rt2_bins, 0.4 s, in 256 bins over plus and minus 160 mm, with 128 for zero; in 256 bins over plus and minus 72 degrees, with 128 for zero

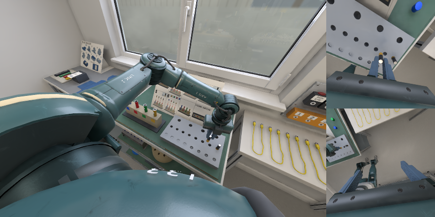R 381 -337 499, 0 0 -100, 0 -100 0, 110. L 469 43 117, 0 0 -100, 36 -93 0, 13. Base. Head 38 44. Camera 94 49 591, 57 44 -70, 61 -79 0

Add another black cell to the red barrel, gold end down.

0 128 128 128 128 128 128 0 118 191 161 128 128 128 235 128 128 128 128 128
